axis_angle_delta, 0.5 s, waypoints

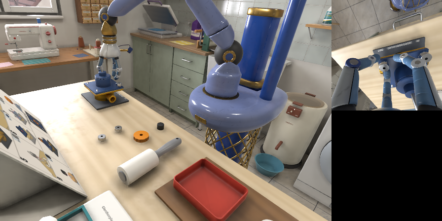R 386 -386 89, 0 0 -100, 72 69 0, 39, tips 0 -26 146, 22 13 147, -26 16 148. Base. Camera 801 447 410, -60 -64 -48, -75 65 6

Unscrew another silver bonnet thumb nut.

position: 1.4 0.5 0.0; rotation: 0.66 0.60 0.45 0.2; gripper: 3.2; thumb: 0.0 0.0 0.0; index: 0.0 0.0 0.0; middle: 0.9 -0.3 -0.3
base: 0.0 0.0 0.0
